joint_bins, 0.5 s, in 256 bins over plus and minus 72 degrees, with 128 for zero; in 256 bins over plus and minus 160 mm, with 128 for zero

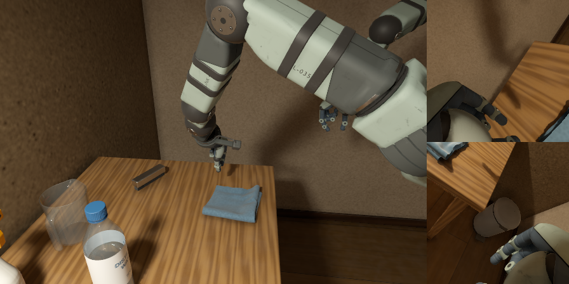R joints 126 33 66 133 61 2 -16, 379 -98 147, -23 -12 -97, 87 41 -26, 16, tips 12 19 104, 12 59 105, 5 37 63, -8 34 55. L joints 129 26 1 101 -21 -14 -69, 516 213 74, 1 -2 -100, -58 82 -2, 8, tips 13 -25 104, 13 -54 105, 5 -36 63, -8 -33 56. Torso joints 658. Camera -45 641 504, 72 -52 -45, -60 -80 -2

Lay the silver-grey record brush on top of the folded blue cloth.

128 128 128 128 128 128 128 50 128 128 128 128 128 128 128 128 128 128 128 128 129 128 128 127 130 128 132 27 128 129 128 128 127 128 128 128 128 128 128 128 128
